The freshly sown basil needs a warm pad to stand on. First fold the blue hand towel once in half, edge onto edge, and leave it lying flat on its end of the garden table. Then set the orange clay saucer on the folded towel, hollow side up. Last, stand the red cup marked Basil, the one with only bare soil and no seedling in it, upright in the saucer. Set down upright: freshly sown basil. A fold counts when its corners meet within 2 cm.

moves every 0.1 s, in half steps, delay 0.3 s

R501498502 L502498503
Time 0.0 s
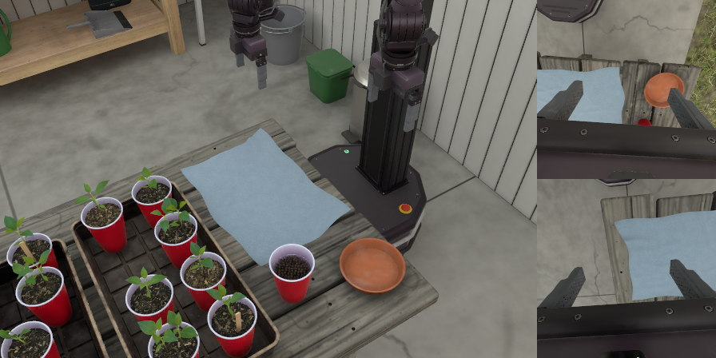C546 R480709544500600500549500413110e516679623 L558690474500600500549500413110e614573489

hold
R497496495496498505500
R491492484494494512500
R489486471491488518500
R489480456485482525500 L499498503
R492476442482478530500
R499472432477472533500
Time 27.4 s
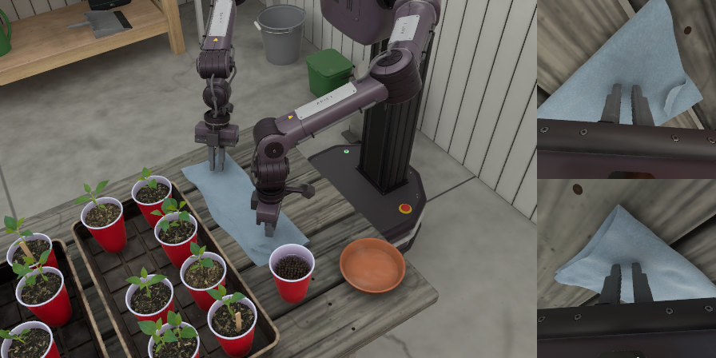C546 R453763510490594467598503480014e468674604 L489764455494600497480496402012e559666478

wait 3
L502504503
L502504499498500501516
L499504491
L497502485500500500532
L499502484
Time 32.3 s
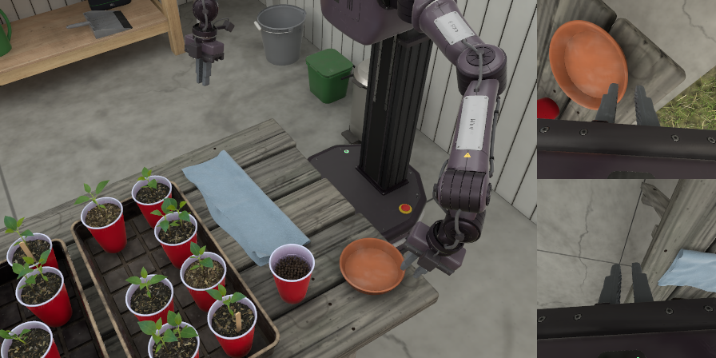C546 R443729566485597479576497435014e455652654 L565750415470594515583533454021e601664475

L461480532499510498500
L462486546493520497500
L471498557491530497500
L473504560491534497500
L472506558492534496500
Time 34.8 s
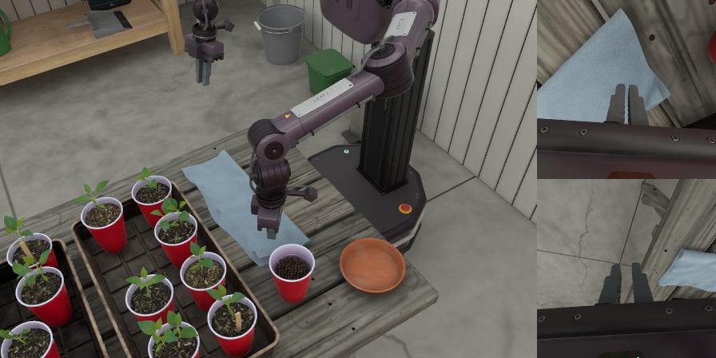C546 R443729566485597479576497435014e455651654 L489756447497600502481501402004e553664480

L498508472e436540555
L496498473498500501497
L497494485
hold
L507498503500500500507
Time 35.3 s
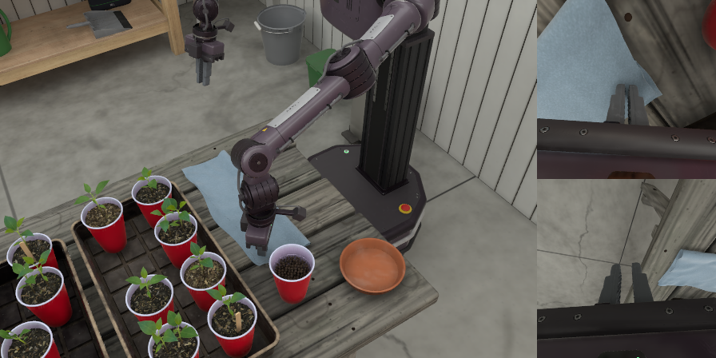C546 R444729566485597478576497435014e455652654 L484764439498600501478501402004e536673492

hold
hold
L505496507
hold
L506496505498498501497
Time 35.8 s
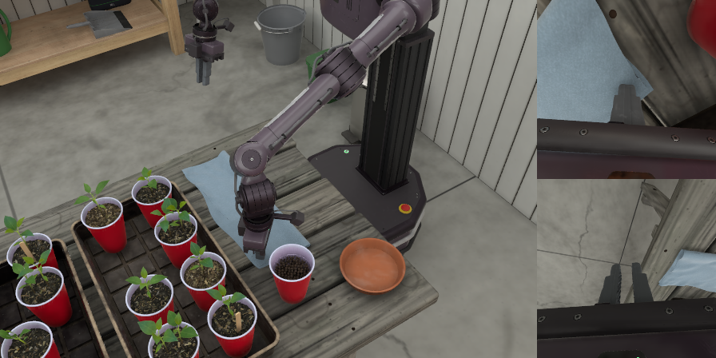C546 R443729566485597478576497435014e455652654 L483763437498600501478501402000e533675495

hold
L506498505500500500500
L505498507500500500509
hold
hold
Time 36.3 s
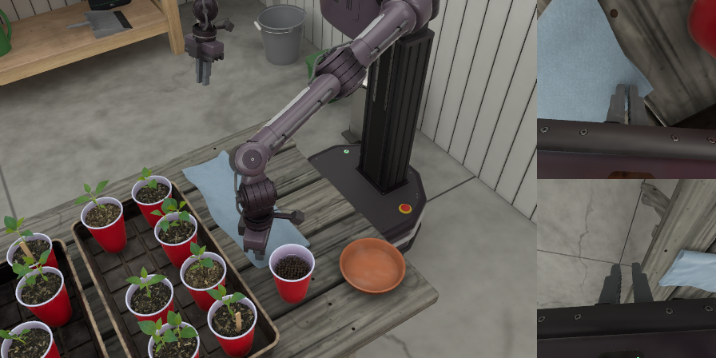C546 R443729566485597478576497435014e455652654 L483763437497600500479500402004e533675495

hold
L506500505
L506504505
L506506505
L505508507
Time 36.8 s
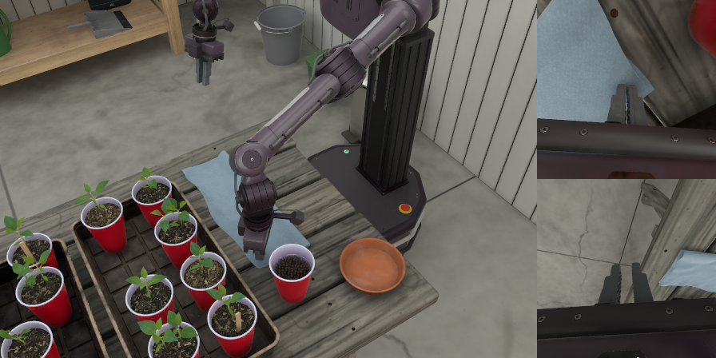C546 R443729566485597478576497435014e455652654 L483763437497600501479500402003e533675495

hold
hold
L505506504
L506504501
L506504501
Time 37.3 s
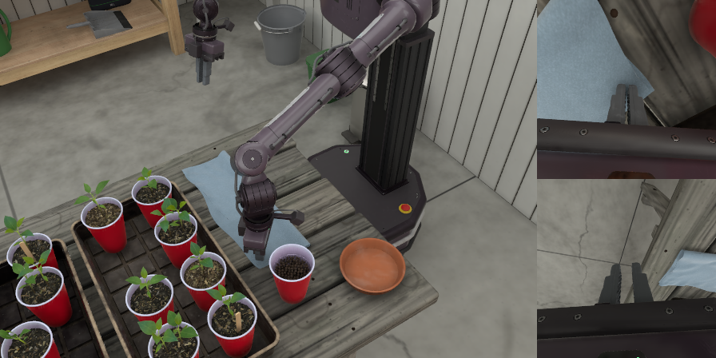C546 R443729566485596478576497435014e455652654 L483764437497600500479500402003e533675495

L506504501
L506504498
L506504498
L506504501
hold
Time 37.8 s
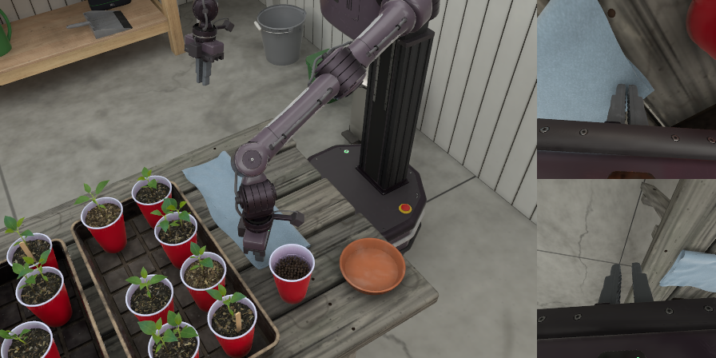C546 R443729566485597478576497435014e455652654 L483764436497600500479500402003e533676495

hold
L507484507e503482491
L511466512e514460478
L516462523501500502500e541440454
L520464540502500503500e569442442
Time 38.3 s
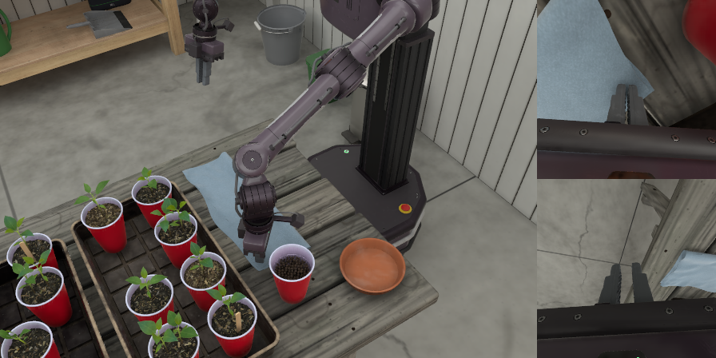C546 R443729566485597478576497435014e455652654 L483764435497600501479500402003e533676495

L522464546501500504500e576460447
L522472546501502504500
L517484539502502503500
L508492521
hold
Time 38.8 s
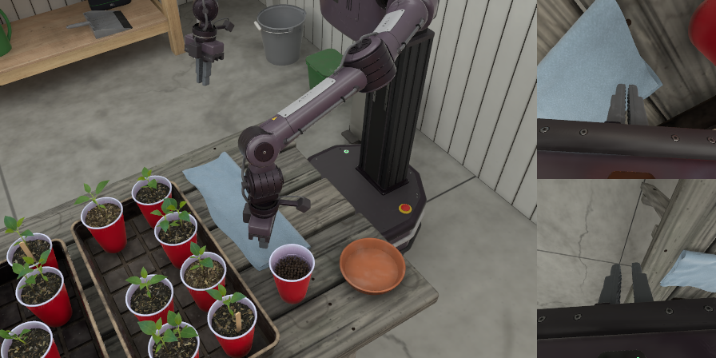C546 R444729566485597478576497435014e455652654 L487755441495600501479500402003e549662482

hold
hold
hold
hold
L505498504
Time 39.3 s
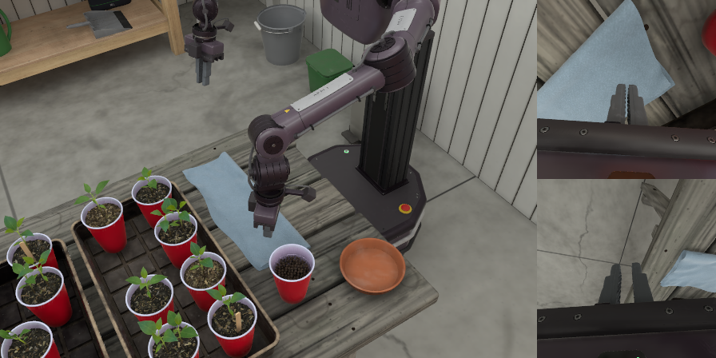C546 R443729566485597479576497435014e455652654 L488753446493600502478500402003e555660479

hold
hold
hold
L536490507500498500518
L570484510500496500500
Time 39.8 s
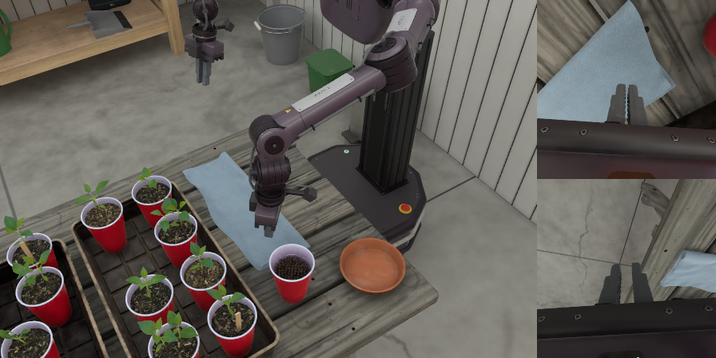C546 R443729566485597478576497435014e455652654 L489753446494600502478500402003e556660479

L590486503504484502500
L595492497509472503500
L595494493511466502500
L592496492511466502500
L590496493509466503500
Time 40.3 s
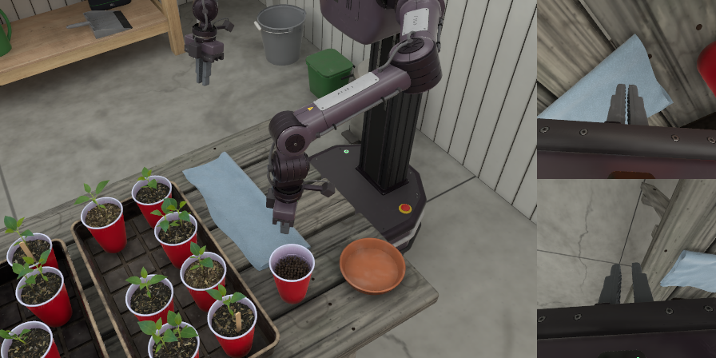C546 R444729566485597478576497435014e455652654 L501751446493600502484501401007e571658474

L593494494509466503500
L594494491511466502500
L590494486511466502500
L582494477509466503500
L571494473508466502500
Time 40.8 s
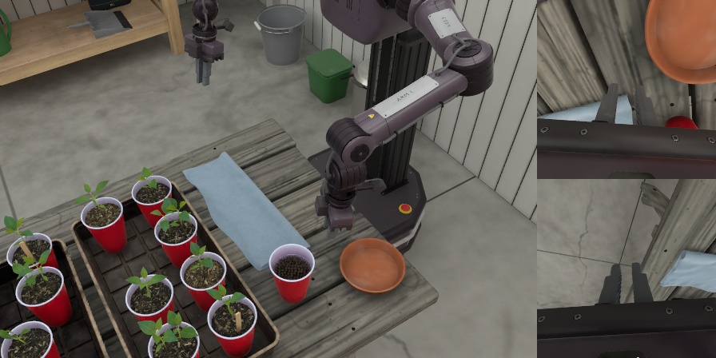C546 R443729566485597478576497435014e455652654 L527750443488599509516511402021e596660474

L559496469510466500500
L549496469511466502500
L544494465509466503500
L543494460509466503500
L541494457509466503500
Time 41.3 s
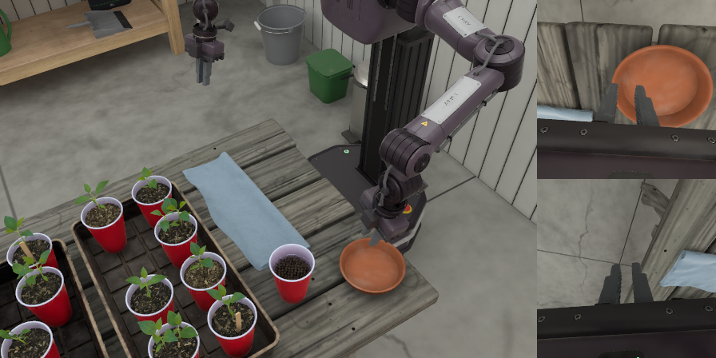C546 R444729566485597478576497435014e455652654 L548749436482597514547521414021e610661477

L538494457508466502500
L537494455508466502500
L535496456508468502500
L529506465507472503500e458502488
L522516475504480502500e463506489
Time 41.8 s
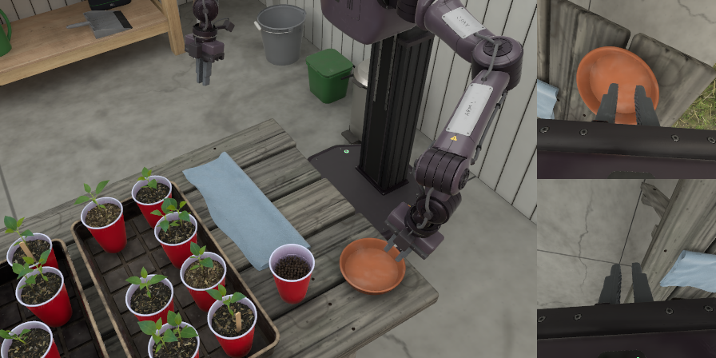C546 R444729566485597478576497435014e455652654 L559748424475595516571530436021e608662477

L512512486503490501500e468508493
Le482506495
hold
hold
hold
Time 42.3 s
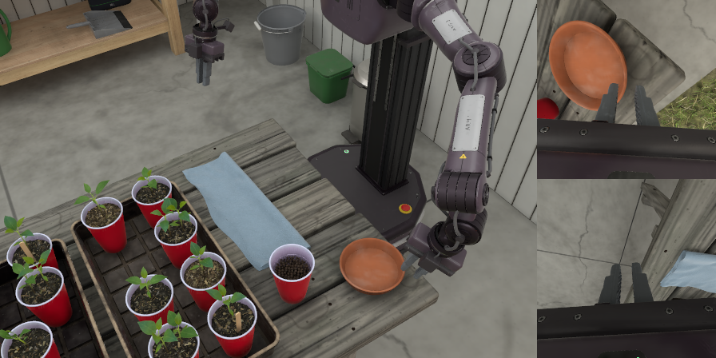C546 R444729566485597479576497435014e455652654 L566751414470594516582534455021e599663475

hold
hold
L499498506
L499498506
hold
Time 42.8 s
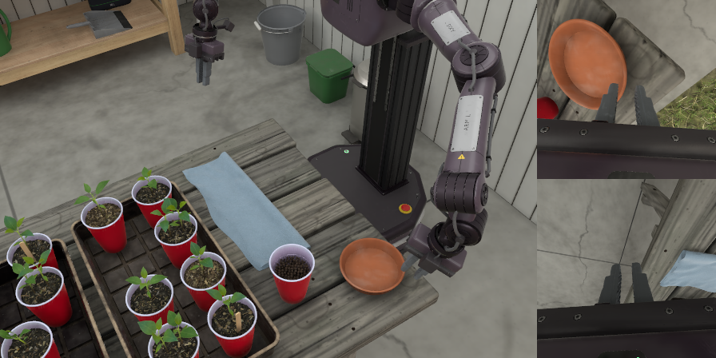C546 R443729566485597479576497435014e455652654 L566751414470594516583534455021e599663475

hold
L491524508
L485548513
L485552513500498500500
L488542511
L494524509
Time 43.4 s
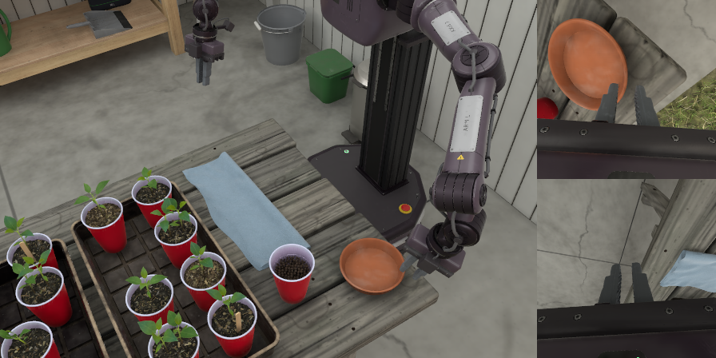C546 R444729566485597478576497435014e455652654 L565753415470594516583534455021e600664475

hold
hold
L501498502500500500479
hold
hold
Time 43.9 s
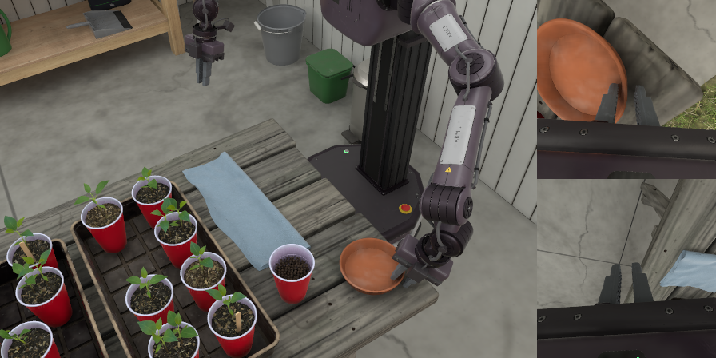C546 R444729566485597478576497435014e455652654 L562763417470594516583534456021e599667475

hold
hold
hold
L504496502
L502476503500498500500
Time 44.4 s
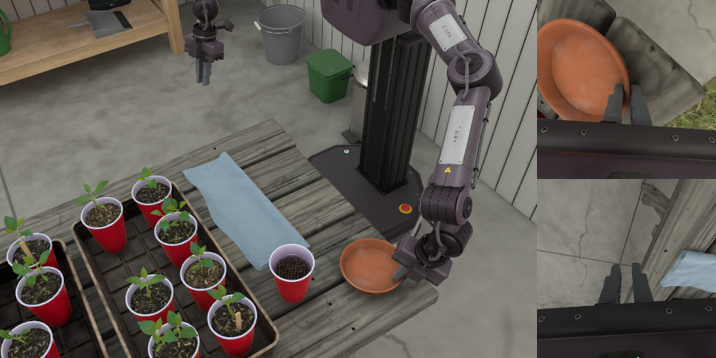C546 R443729566485597478576497435014e455652654 L561762417470594517583535456007e599667475

L499450503501498502500
L488426511503500508500
L470410523504500512500
L449432538
L427466553
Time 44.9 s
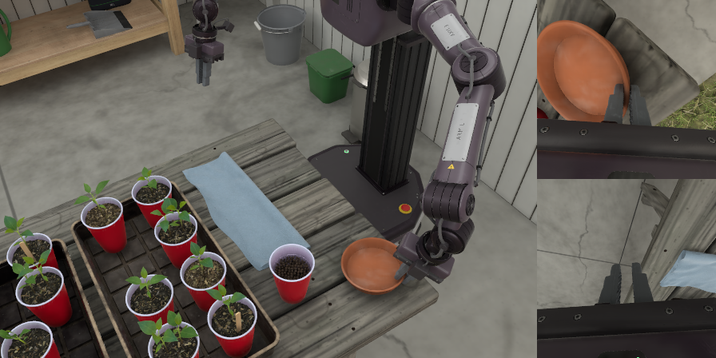C546 R444729565485597479576497435014e455652654 L562759416471594516583533456007e601665475

L416488558503500505500
L413492558
L416492558
L419492559
L419492559e477494492
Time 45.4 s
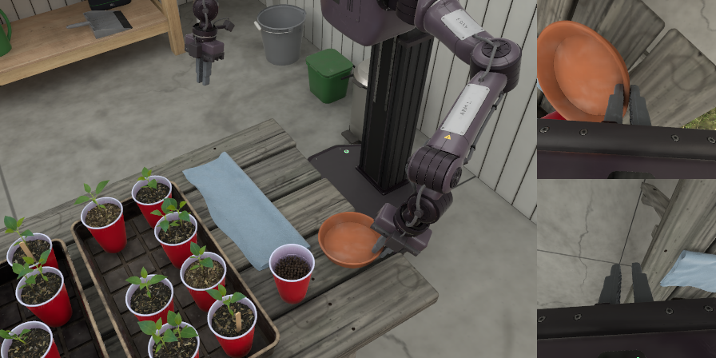C546 R443729566485597478576497435014e455652654 L547747426468593517582536456007e608662477

L418492557
L416492558
L418494557
L418494557
L418492557
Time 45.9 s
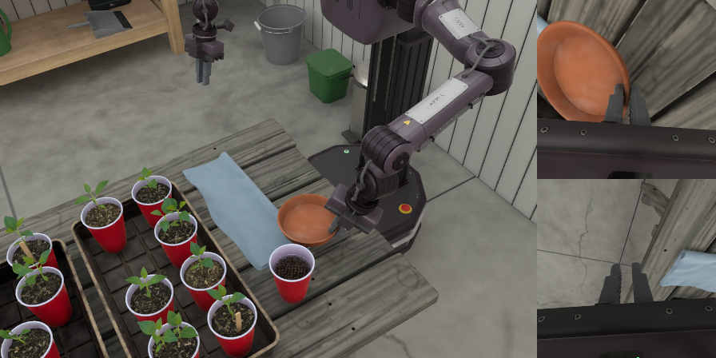C546 R443729566485597478576497435014e455652654 L524747442467593517582537457007e604661476

L420492556e447498490
L418492557
L418492557
L422496556
L440506544
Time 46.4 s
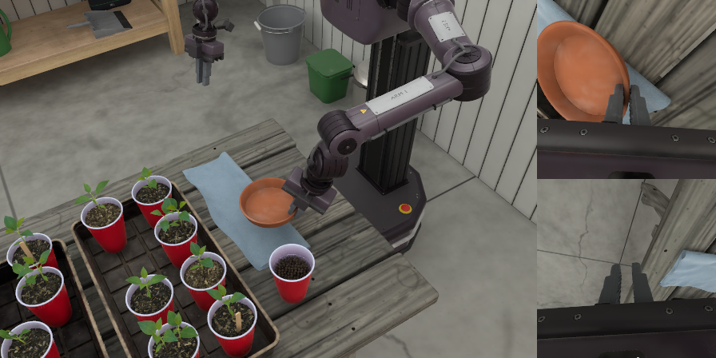C546 R443729566485597479576497435014e455652654 L502747457467593517582537457007e592662473

L460512530
L481506515
hold
L501492502
hold
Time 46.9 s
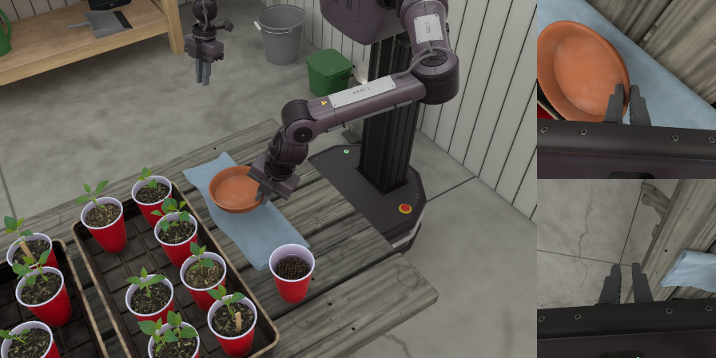C546 R443729566485597479576497435014e455652654 L484750470467593517582537457007e577664474

L499494503502502506500
L499492503
L502500503
L502514503503500505500
L502528503
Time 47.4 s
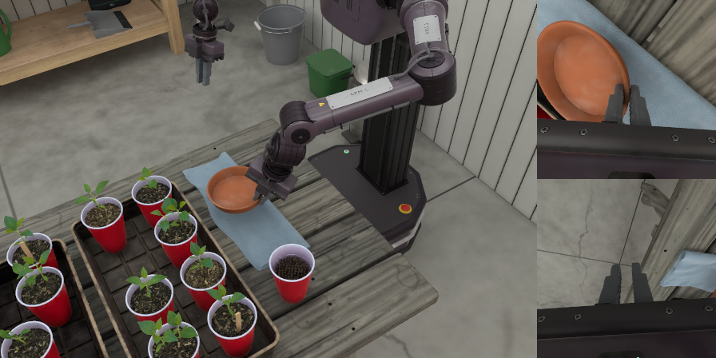C546 R443729566485597479576497435014e455652654 L483751470466592518581538456007e577665474

L501530504
L501528504502500506500e485508503
Re501500497 L501524504e487508499
L501520504499500503511
L502508503
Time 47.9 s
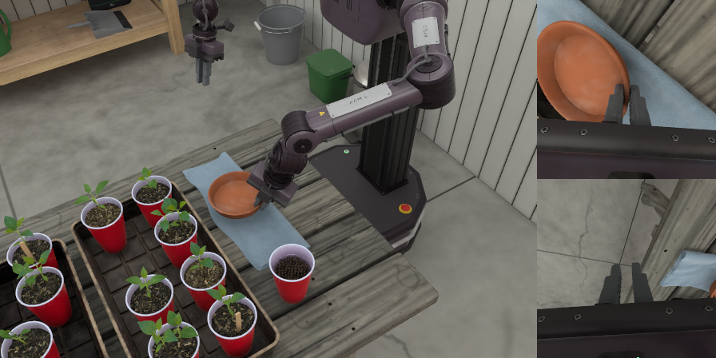C546 R443729566485597479576497435014e455652654 L483757470466592519581539456007e576668474

hold
hold
hold
hold
L507484500
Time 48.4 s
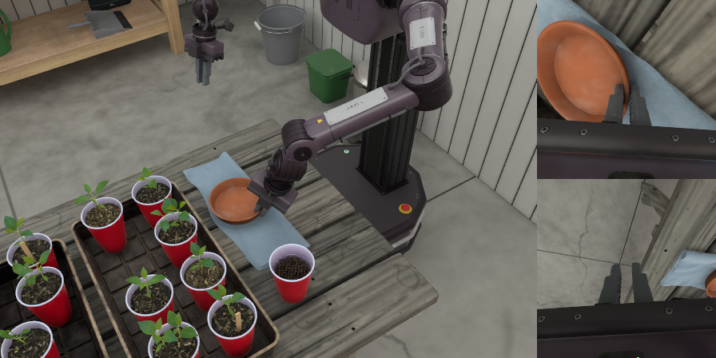C546 R443729566485597478576497435014e455652654 L483762471465592519581539456008e575669474

L517456493
L526436482497506499540
L528428471492514498540
L525426458489522498540
L522430451485528496540
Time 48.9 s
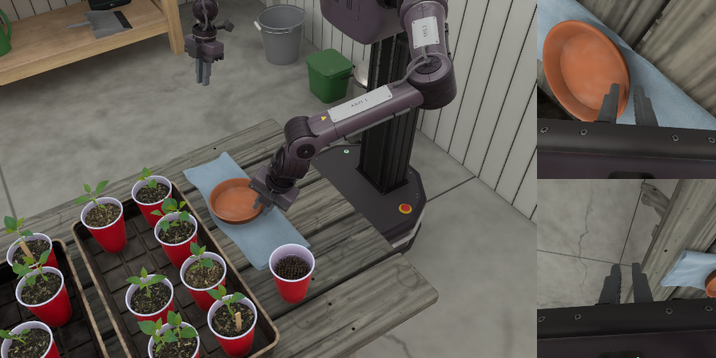C546 R443729566485597479576497435014e455652654 L483759470464591519580541456018e578667474

L520434447483530497540
L520434447483530497540
L524438447483530497540e482466503
L528444446482530495540e481466504
L537458445482530495533e488472504
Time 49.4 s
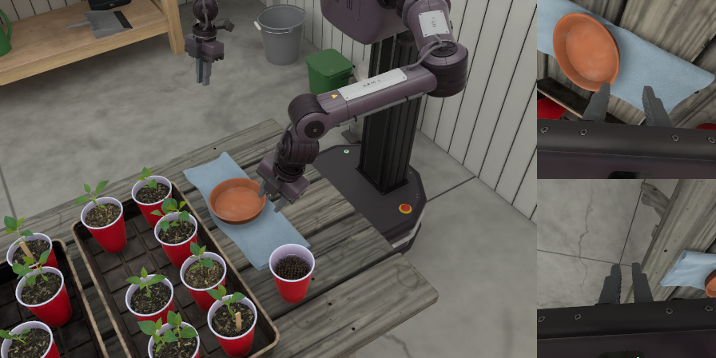C546 R443729566485597478576497435014e455652654 L490738457469594515569534436048e581659473

L544476445483530497500
L548490440482530498500
L544498433482530498500
L530502423483530497500
L511504414483530497500
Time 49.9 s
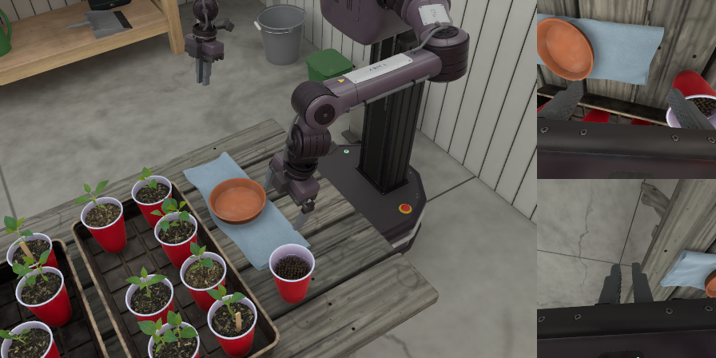C546 R443729566485597478576497435014e455652654 L499726441475596508548520415110e580651474

L498504416483526497500
L493502427486520497500
L494498453490514500500
L497494482
L502496499497502499500
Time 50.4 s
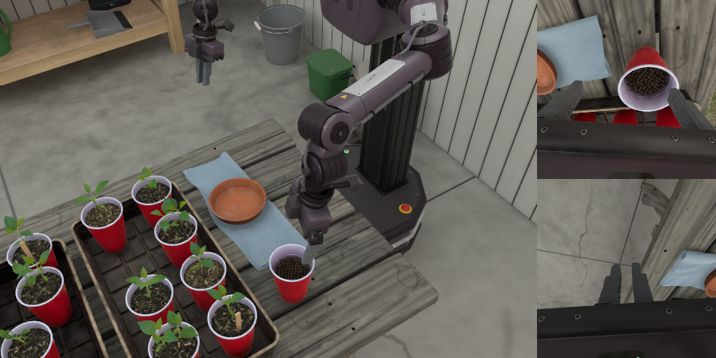C546 R443729566485597479576497435014e455652654 L505727419478597500523505403110e569651475

hold
hold
hold
hold
L503498508
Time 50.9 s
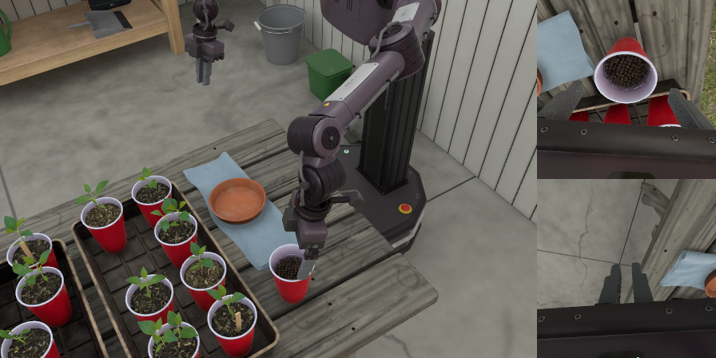C546 R444729566485597478576497435014e455652654 L503727412478598497516501401110e558653478

L504496509
hold
hold
hold
L496524505
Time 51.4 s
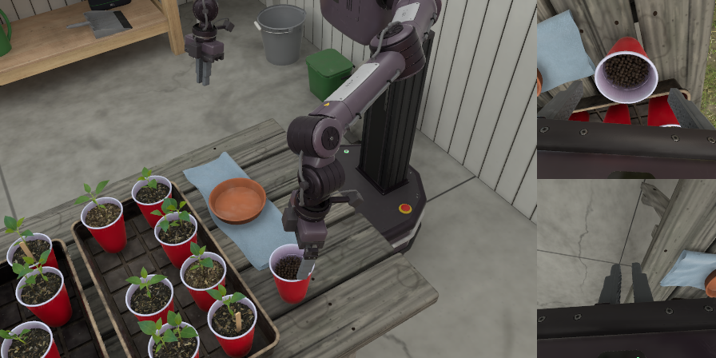C546 R443729566485597478576497435014e455652654 L503727412478598497516501401110e559652478

L493550505499498498500e476530507
L492560503e470538509
L491558501499500498500e461542515
L490550502
L493538505
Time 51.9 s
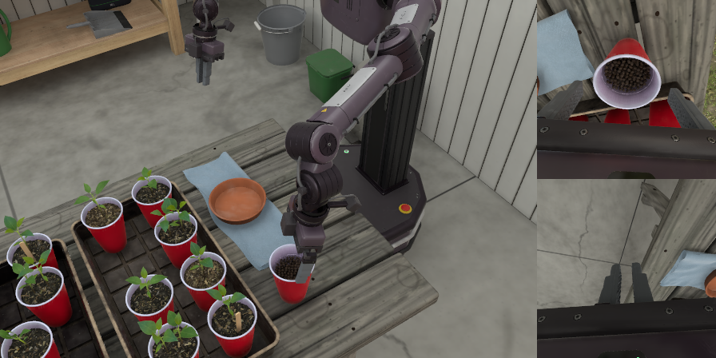C546 R443729566485597478576497435014e455652654 L502733412479598497517501401110e557655478

L499518506
L503504505
hold
L503498508500500500474
hold
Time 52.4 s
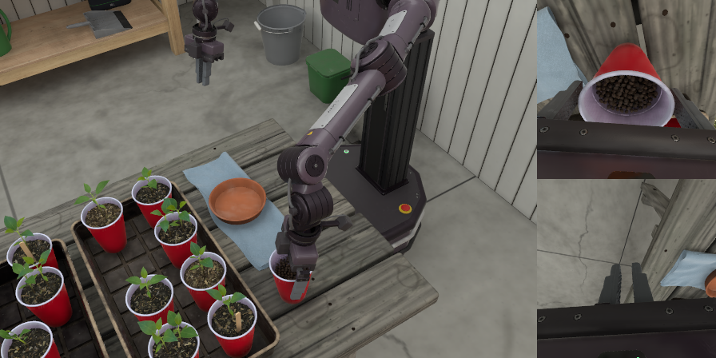C546 R443729566485597478576497435014e455652654 L500745411480598497516500401110e551663481

hold
hold
hold
hold
L503492505
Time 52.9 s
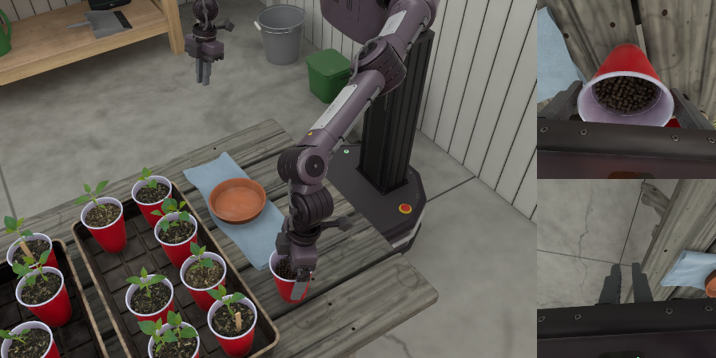C546 R443729566485597478576497435014e455652654 L500745411480598497517500401103e551664481

L503474505
L501452509
L494438526
L484438547500498500500
L473458570
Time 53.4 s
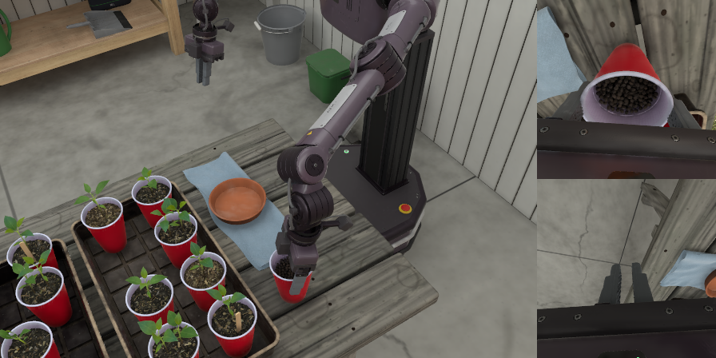C546 R443729566485597479576497435014e455652654 L500744411480598497516501401086e550663481

L464482586
L457496593500502500500
L455498592e510494498
L455498590e494494502
L456496591e490500502
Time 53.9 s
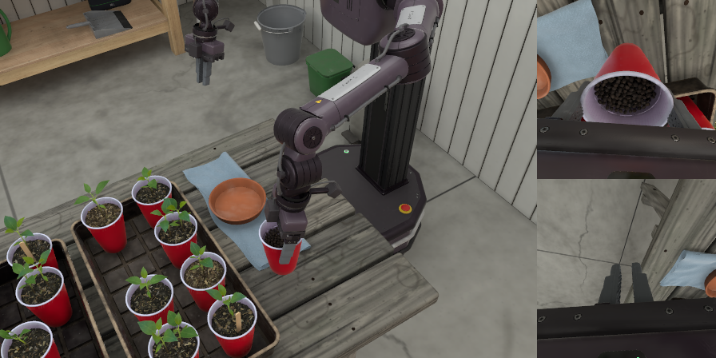C546 R444729566485597478576497435014e455652654 L494732424480598496518500402086e563654476

L456496591e483500504
L458496590
L457496588
L455498590
L455498590
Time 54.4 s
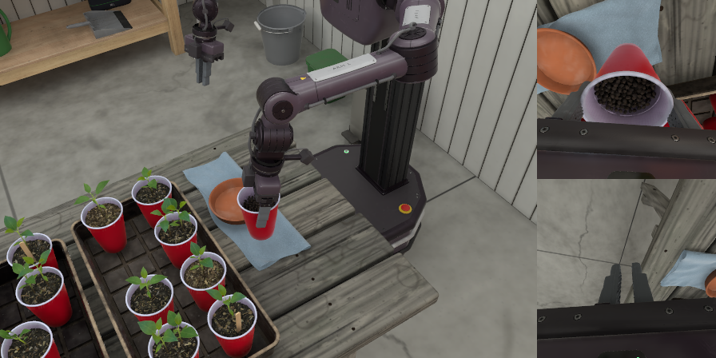C546 R443729566485597479576497435014e455652654 L482732449480598496517500401086e566652476

L459500585
L469510568
L480518545e469504512
L493514522
hold
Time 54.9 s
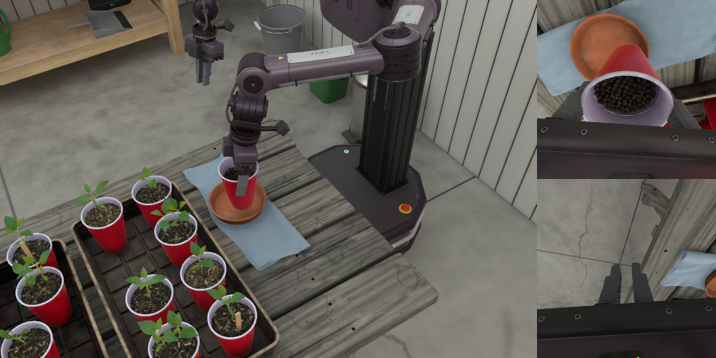C546 R443729566485597478576497435014e455652654 L470732473480598496517500401086e558653479

hold
hold
L501498502500500500497
hold
hold
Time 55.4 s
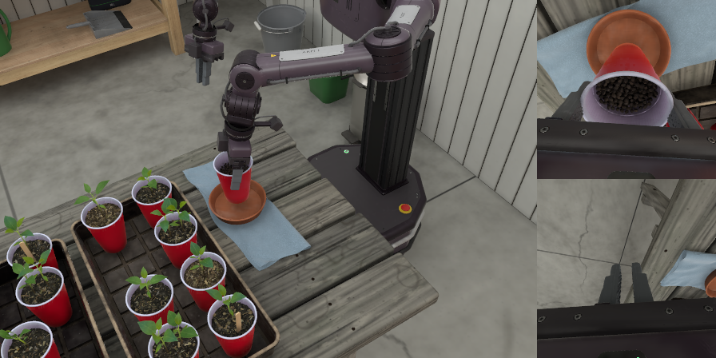C546 R443729566485597478576497435014e455652654 L467735478480598497517500401086e555654480

L501512502
L503526501
L502530499
L502526499500500500524
L503516501
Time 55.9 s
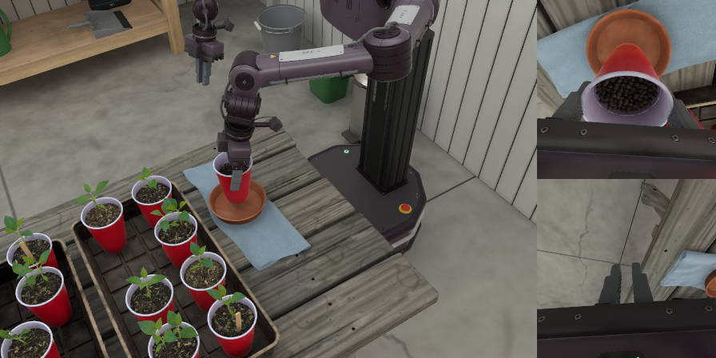C546 R443729566485597478576497435014e455652654 L467737478480598497517500401086e554655480

hold
hold
hold
hold
hold
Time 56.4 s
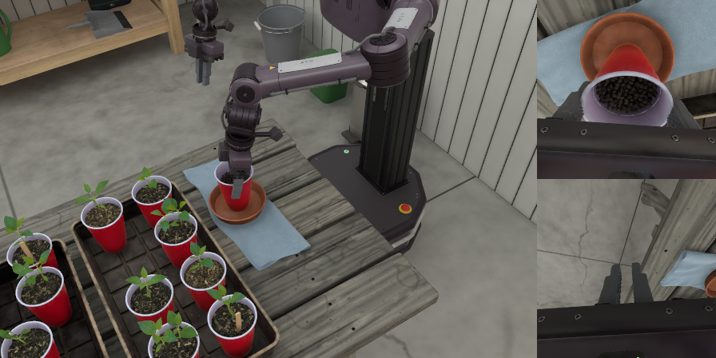C546 R443729566485597478576497435014e455652654 L467743478480598497517500401086e554657480

hold
L502492503
L508466504
L515434504
L526412506e524454496
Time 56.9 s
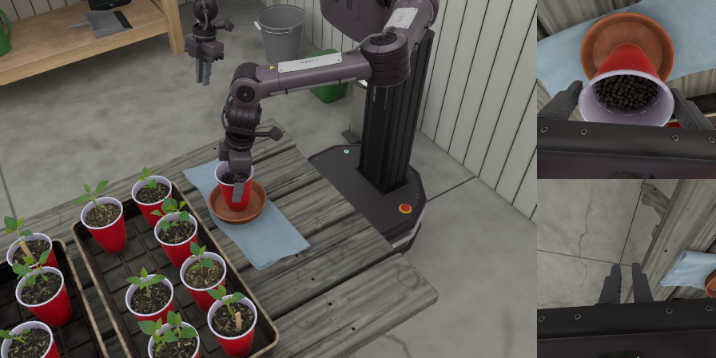C546 R443729566485597478576497435014e455652654 L467743478480598497517500401110e554657480

L537410508e530436498
L548430510e540440499
L552454512e542458498
L535478508e524476500
L512494504
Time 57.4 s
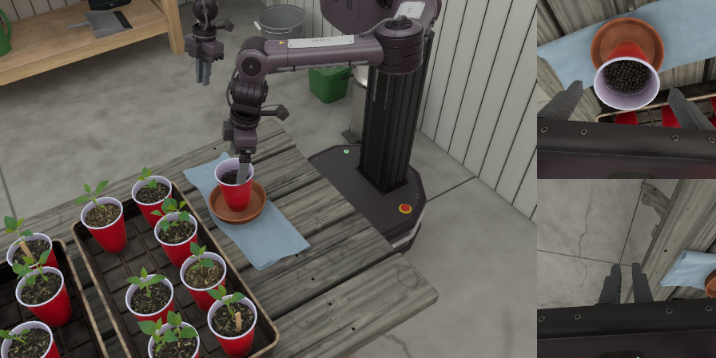C546 R443729566485597478576497435014e455652654 L472725479479598497517500401110e560647478

hold
hold
hold
hold
L504498499
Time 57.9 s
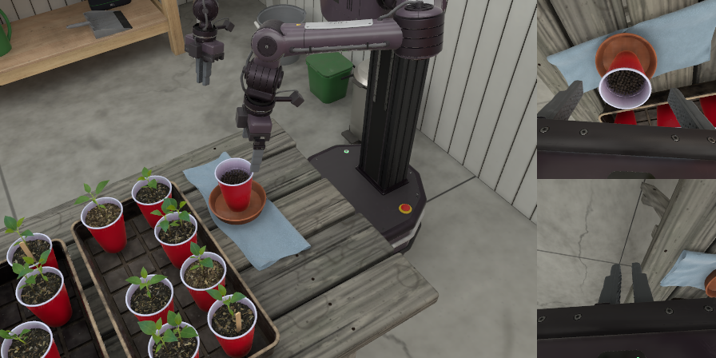C546 R443729566485597478576497435014e455652654 L479720480480598497517500401110e567641478

L503498498
hold
hold
hold
hold
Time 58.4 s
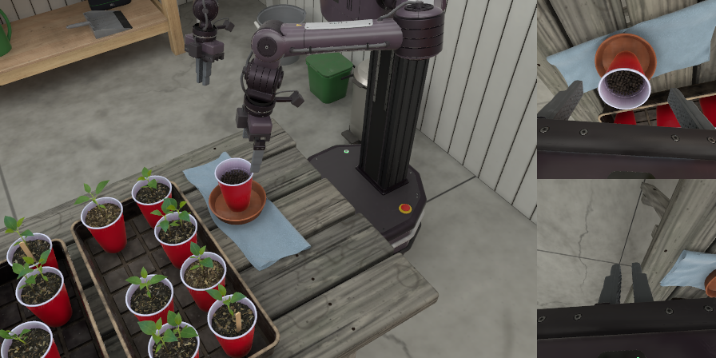C546 R443729566485597478576497435014e455652654 L480720480480598497517500401110e567641478

hold
hold
hold
hold
hold
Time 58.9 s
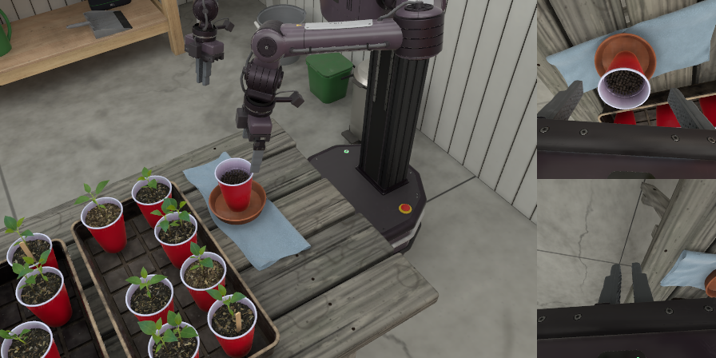C546 R443729566485597478576497435014e455652654 L480720480480598497517500401110e567641478

hold
hold
